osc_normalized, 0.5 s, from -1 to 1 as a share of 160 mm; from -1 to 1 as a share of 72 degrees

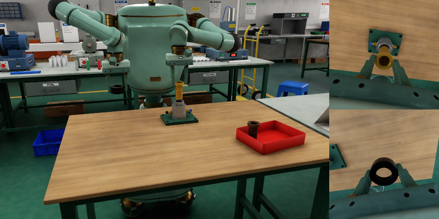R 451 -197 961, 0 0 -100, 14 -99 0, 58. L 449 71 982, 0 0 -100, 0 -100 0, 43. Base. Camera 1559 -157 1243, -94 14 -33, 15 99 -1

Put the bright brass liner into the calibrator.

[0.000, 0.000, 0.000, 0.000, 0.000, 0.000, 0.13, 0.014, -0.014, -0.084, 0.000, 0.000, 0.000, 0.41, 0.000, 0.000, 0.000]
